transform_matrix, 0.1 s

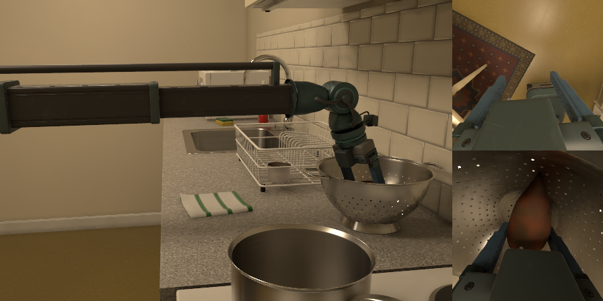R 74 -1126 52, 1 -35 -94, 90 40 -14, 64. L 794 169 38, 0 0 -100, 0 -100 0, 80. Camera -757 -702 361, 97 -13 -22, -14 -99 -1
right matrix: -0.429 0.903 0.011 0.074 0.844 0.405 -0.352 -1.126 -0.322 -0.142 -0.936 0.052; gripper: 0.064
left matrix: 1.000 0.000 0.001 0.794 0.000 -1.000 0.002 0.169 0.001 -0.002 -1.000 0.038; gripper: 0.080

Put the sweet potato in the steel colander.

right matrix: -0.428 0.904 0.012 0.074 0.843 0.403 -0.357 -1.126 -0.327 -0.142 -0.934 0.050; gripper: 0.054
left matrix: 1.000 0.000 0.002 0.794 0.000 -1.000 0.001 0.169 0.002 -0.001 -1.000 0.035
